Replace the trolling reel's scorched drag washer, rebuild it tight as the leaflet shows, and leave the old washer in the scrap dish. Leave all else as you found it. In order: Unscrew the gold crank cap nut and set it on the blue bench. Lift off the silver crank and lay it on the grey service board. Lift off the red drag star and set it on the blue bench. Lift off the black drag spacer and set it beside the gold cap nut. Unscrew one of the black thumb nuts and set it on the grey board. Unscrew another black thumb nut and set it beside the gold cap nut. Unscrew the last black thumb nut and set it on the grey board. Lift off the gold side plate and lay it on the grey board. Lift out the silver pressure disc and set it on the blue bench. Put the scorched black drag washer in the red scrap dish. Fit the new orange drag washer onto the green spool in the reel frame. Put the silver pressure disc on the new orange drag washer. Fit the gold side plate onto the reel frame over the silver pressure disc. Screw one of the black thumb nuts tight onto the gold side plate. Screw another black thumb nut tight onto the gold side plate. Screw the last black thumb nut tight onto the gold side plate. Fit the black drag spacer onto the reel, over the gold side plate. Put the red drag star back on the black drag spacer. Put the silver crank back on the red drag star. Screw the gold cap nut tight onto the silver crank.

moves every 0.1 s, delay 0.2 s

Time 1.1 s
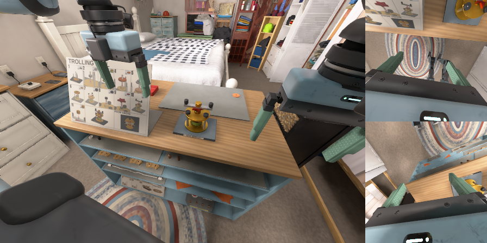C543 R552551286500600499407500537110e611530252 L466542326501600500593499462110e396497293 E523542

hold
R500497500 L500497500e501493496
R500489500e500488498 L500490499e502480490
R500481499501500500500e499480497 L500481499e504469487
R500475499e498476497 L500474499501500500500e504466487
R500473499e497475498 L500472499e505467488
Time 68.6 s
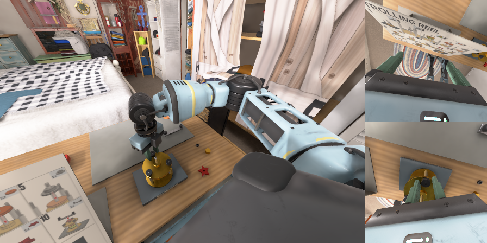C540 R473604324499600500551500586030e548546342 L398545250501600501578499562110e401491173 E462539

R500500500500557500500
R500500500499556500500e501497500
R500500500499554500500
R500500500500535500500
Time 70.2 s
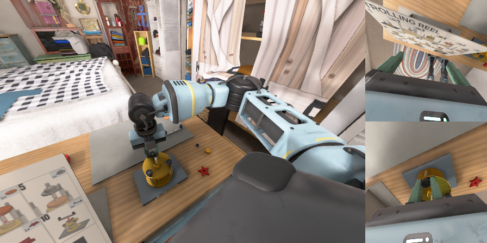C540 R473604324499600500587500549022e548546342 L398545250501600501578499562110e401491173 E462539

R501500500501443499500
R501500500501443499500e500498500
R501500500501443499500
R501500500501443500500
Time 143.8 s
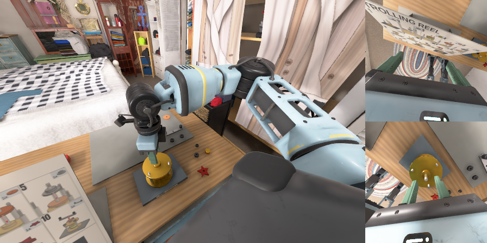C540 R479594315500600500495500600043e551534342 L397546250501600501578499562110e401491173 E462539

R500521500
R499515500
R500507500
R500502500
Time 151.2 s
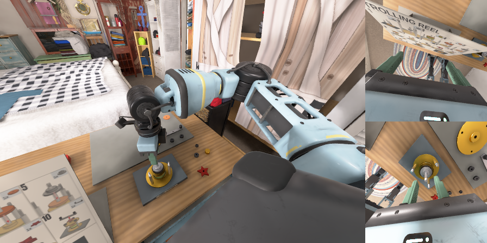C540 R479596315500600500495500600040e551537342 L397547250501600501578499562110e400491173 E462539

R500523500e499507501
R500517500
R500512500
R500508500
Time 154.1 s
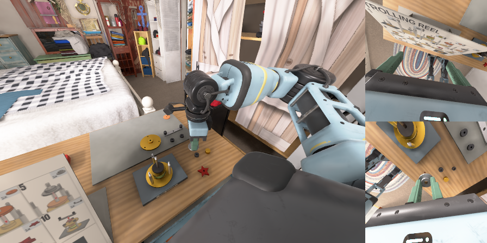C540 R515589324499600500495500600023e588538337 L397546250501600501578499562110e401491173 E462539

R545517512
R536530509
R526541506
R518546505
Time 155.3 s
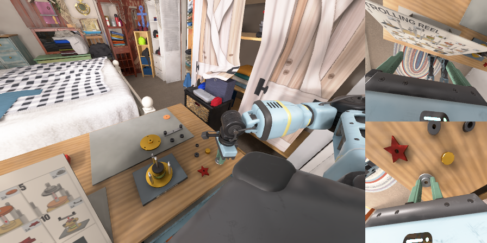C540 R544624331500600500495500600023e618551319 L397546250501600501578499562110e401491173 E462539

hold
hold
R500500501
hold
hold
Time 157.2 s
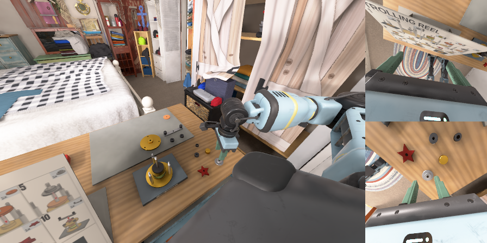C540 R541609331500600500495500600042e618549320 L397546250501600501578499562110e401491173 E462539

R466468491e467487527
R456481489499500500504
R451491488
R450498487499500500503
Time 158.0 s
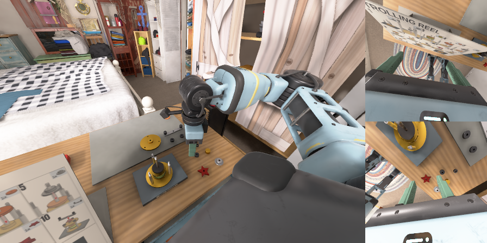C540 R507592322500600500495500600056e585542339 L397546250501600501578499562110e401491173 E462539

R455503489
R460501490500500501503
R470500492
R481500495e479496498
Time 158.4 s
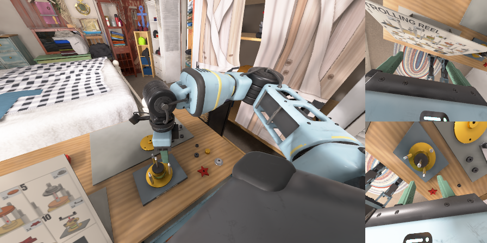C540 R486593317501600499495501600059e561541343 L397547250501600501578499562110e401491173 E462539

R490500498
R497500499
hold
hold
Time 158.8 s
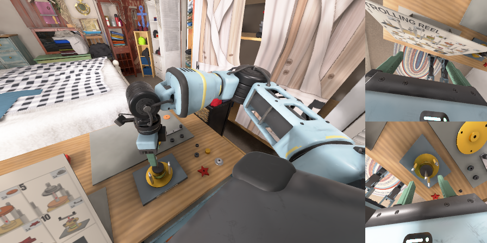C540 R479593315500600499495501600059e551539342 L397546250501600501578499562110e401491173 E462539

R500508500
R500516501501500500500
R500525501
R500530500
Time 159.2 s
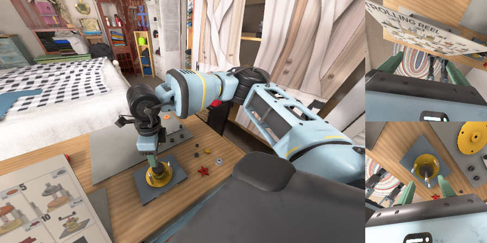C540 R479594315500600499495501600059e551540342 L397546250501600501578499562110e401491173 E462539

R500531500
R500527500
R500521500
R500514500
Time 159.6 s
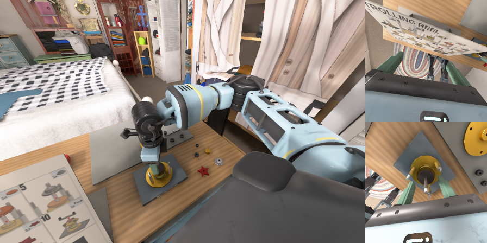C540 R479607315500600500495500600059e550546343 L397546250501600501578499562110e401491173 E462539

R500507500
R500502500
hold
R500500500500500500477
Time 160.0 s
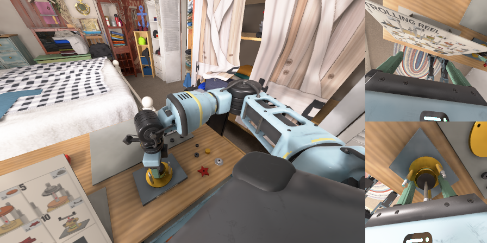C540 R479613315500600500495500600059e550550343 L397546250501600501578499562110e401491173 E462539

hold
hold
hold
hold
hold
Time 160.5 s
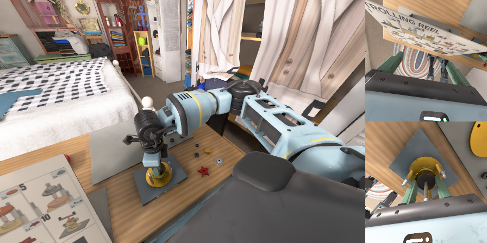C540 R479613315500600500495500600044e550550343 L397546250501600501578499562110e401491173 E462539

R501493500
R501485500
R500478500e500486500
R500475500e498484499
R500474500
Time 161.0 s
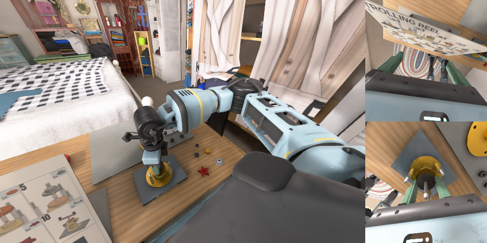C540 R479609315500600500495500600044e551548343 L397546250501600501578499562110e401491173 E462539

R500474500
R499475500
R496474502
R484478510500501500500
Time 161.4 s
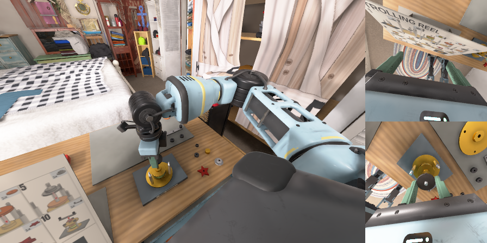C540 R479597315500600500495500600044e551542343 L397546250501600501578499562110e401491173 E462539

R471484518500503500500
R462493524500503499500
R458498527500502500500
R457500527500502501500e464497490
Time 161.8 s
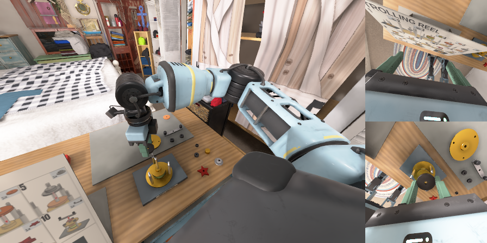C540 R470589320500600500498500600044e545538341 L397546250501600501578499562110e401491173 E462539

R457500527501503501500
R461500525
R467501521501502500500
R476500516
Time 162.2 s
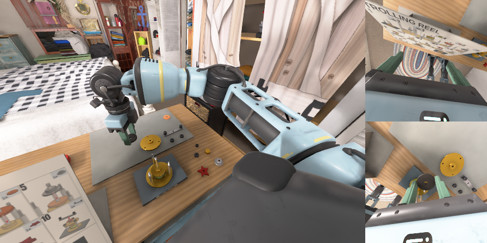C540 R453589330500600499501501600044e530538337 L397546250501600501578499562110e401491173 E462539

R484500510501501501500
R492500505
R498500502
hold
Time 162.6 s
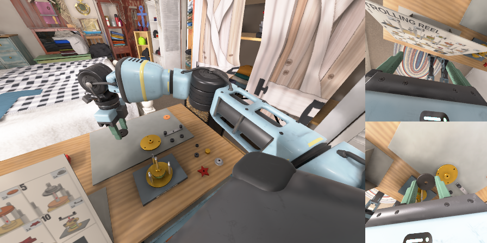C540 R442589337500600500503500600044e519538332 L397546250501600501578499562110e401491173 E462539

hold
E497500
E481498
E455495
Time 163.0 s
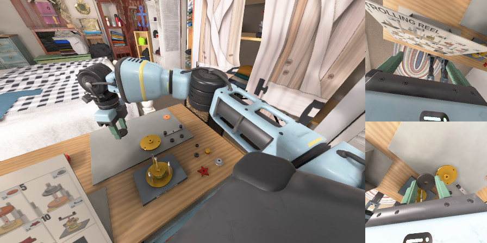C540 R442589338500600500503500600044e518538332 L397546250501600501578499562110e401491173 E462539

E432492
E428491
E447493
hold
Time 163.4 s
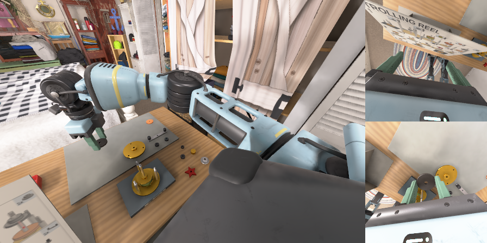C539 R422589324500600500484500599044e499539333 L395547230501600501565499576110e414492154 E451538

hold
hold
hold
hold
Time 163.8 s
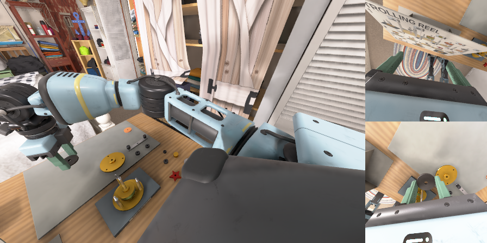C538 R410590312500600500470500595044e484539331 L397547215500600501554499584110e425492142 E443537

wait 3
R501500501 B500500501
R502500503500501500500 B500500503
R503500504 B500500504
R504500504500501500500 B500500505
R504500504500501500500 B500500506
R505500506500501500500 B500500508
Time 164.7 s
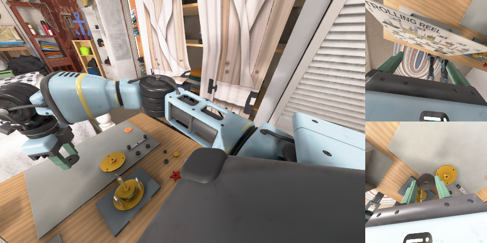C538 R410590313500600500471500596044e485539332 L397547214500600501554499584110e425492142 E443537

R506500507500502500500 B500500509
R507500507500502500500 B500500509
R508500508500502500500 B500500510
R509500510500503500500 B500499512
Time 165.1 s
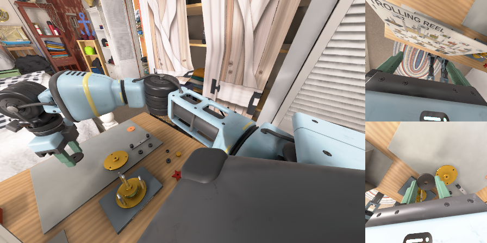C538 R413590315500600500473500596044e487539334 L397547214500600501554499584110e425492142 E443537

R510500510500503500500 B500499513
R511500511500503500500 B500500514
R511500511500503499500 B500500515
R511500511500503499500 B501500516
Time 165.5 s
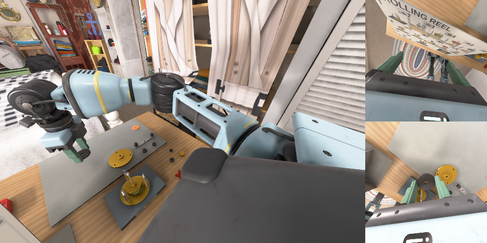C538 R416590319500600500477500597044e491539338 L397547214500600501554499584110e425492142 E443537

R513500512500503500500 B501500517
R514500513499504500500 B500500517
R515500514499504500500 B500499518
R516500513500504500500 B500499519
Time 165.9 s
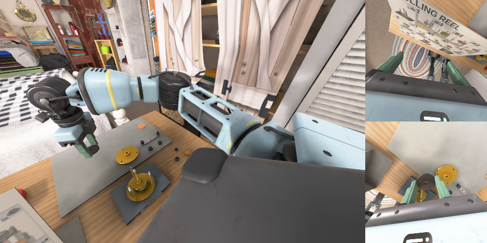C538 R421590324500600500481500598044e496539343 L397547214500600501554499584110e426492142 E443537

R517500514500504500500 B500500520
R517500514500504500500 B500500521
R518500514500504500500 B500500521
R519500514500504499500 B500500522
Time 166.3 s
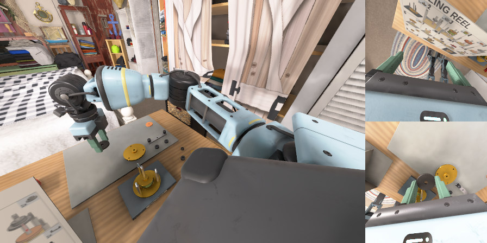C538 R428590330500600500488500599044e504540347 L397547214500600501554499584110e425492142 E443537

R519500514500505499500 B500499522
R520500514500505500500 B501499523
R521500515500505500500 B501500523
R521500514500505500500 B500500524
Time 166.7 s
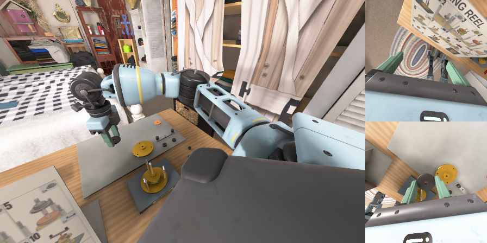C538 R437590336500600500494500600044e512540352 L397547214500600501554499584110e425492142 E443537

R521500513500505500500e524499508 B500500524
R523500513500505500500e524497507 B500499524
R524500513500505499500 B500499524
R523500514500505500500 B500500525
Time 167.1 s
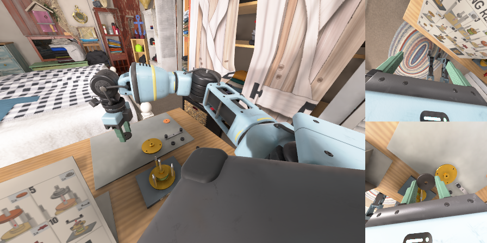C538 R446589343500600500502500600044e522540356 L397547214500600501554499584110e425492142 E443537

R523501513500505500500 B500500525
R523500511500505500500 B501500525
R524500511500505499500 B501499525
R525501511499505499500 B500499525
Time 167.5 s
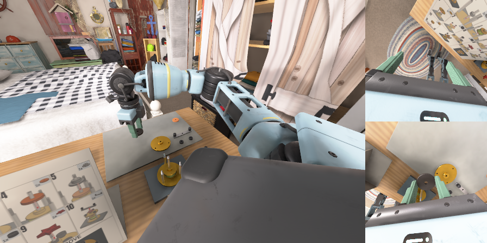C538 R455590348500600500509500600044e531540358 L397547214500600501554499584110e426492141 E443537

R524500510499505500500 B500500524
R525500509500505500500 B500500524
R524500509500505500500 B500500524
R523500509500505500500 B500499524
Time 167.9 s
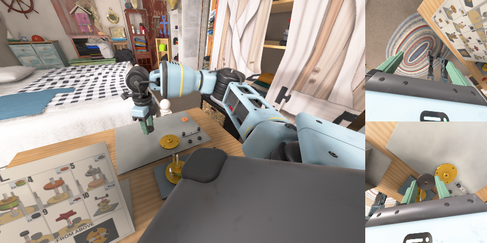C538 R467589353500600500517500599044e543542359 L397547214500600501554499584110e425492142 E443537

R524500509500505500500 B500499524
R524500508500505500500 B500500523
R523500506500504500500 B501500522
R522500506500504500500 B501500522
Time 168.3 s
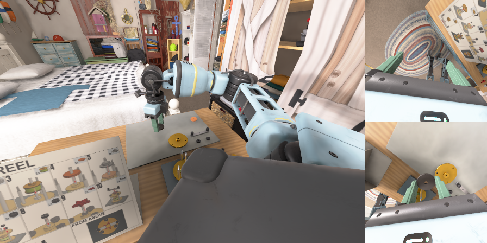C538 R477589357500600500525500597044e554543360 L397547214500600501554499584110e425492142 E443537

R522500506500504499500 B500499522
R522500505500505499500 B500499521
R522500505500504500500 B500500520
R520501505500504500500 B500500519
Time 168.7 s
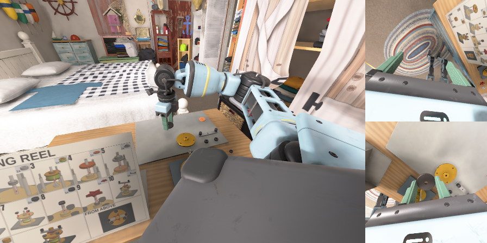C538 R487589360500600500531500595044e564544358 L397547214501600501554499584110e426492142 E443537

R519500503500504500500 B500500519
R519500503500504500500 B500500518
R518500503500503500500 B500500517
R517500503500503500500 B500499516
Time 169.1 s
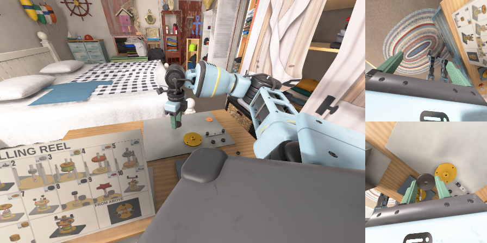C538 R495589362500600500536500593044e571546356 L397547214500600501554499584110e426492141 E443537

R516500503500503500500 B501499516
R515501502499503500500 B501500514
R514501502500503500500 B500500513
R513500501500503500500 B500500512
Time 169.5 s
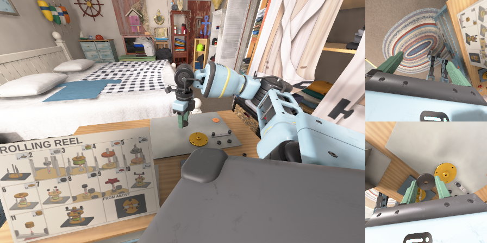C538 R504589363500600500542500591044e579547353 L397547214500600501554499584110e425492142 E443537

R513499501 B500500511
R511500501500502500500 B500500510
R509500501500502500500 B500500509
R508500500500502500500 B500500508
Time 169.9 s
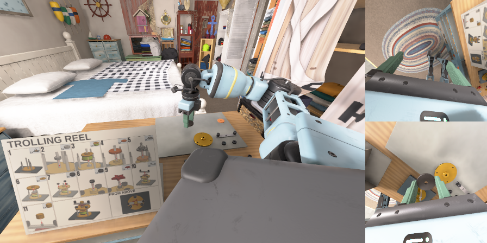C538 R510589364500600500545500589044e585548351 L397547214500600501554499584110e425492142 E443537

R507500500 B500500507
R505500500500501500500 B500500506
R504500501 B500499505
R503500501
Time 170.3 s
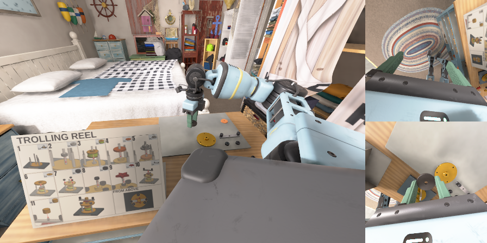C538 R513589364500600500547500588044e588548349 L397547214500600501554499584110e425492142 E443537

R503500501500501500500 B500500502
hold
hold
hold
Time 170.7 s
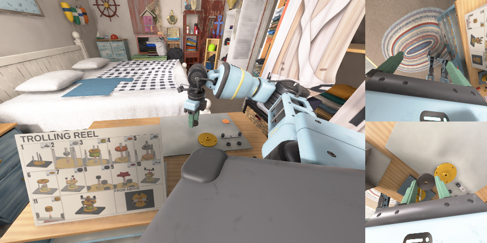C538 R515589364500600500548500588044e589548348 L397547214500600501554499584110e425492142 E443537

hold
R493500502
R483500504
R472500506
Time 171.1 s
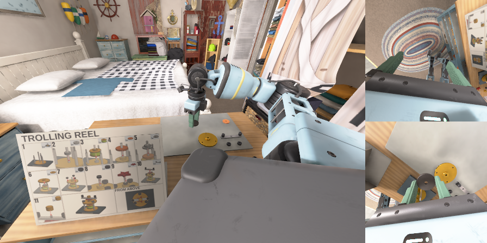C538 R515589364500600500549500587044e589548348 L397547214500600501554499584110e425492142 E443537

R462500508501501501500
R455500510
R451500512501501502500
R448499512501501502500
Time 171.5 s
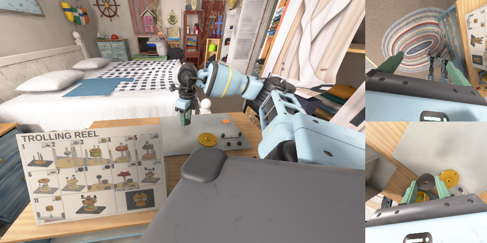C538 R506589366500600500549500587044e579547354 L397547214500600501554499584110e425492142 E443537

R448499512501501502500e452493510
R448499512502501502500
R448499512
R449500512502501502500
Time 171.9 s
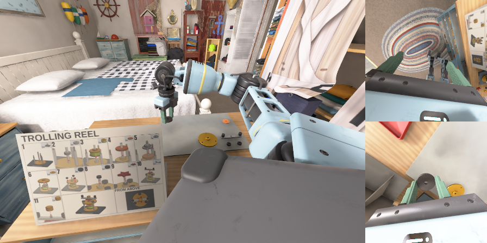C538 R482589371497600501550501586044e558545359 L397546214500600501554499584110e425492142 E443537

R449503512
R450508512501501502500
R452515511502501502500
R460527510502501502500
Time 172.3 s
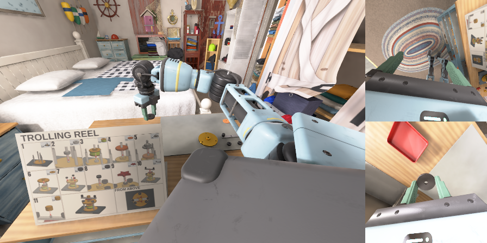C538 R459589376495600503552500586044e536543359 L397546214500600501554499584110e426492142 E443537

R468537508502501502500
R478540507
R484537505501500502500
R490528503
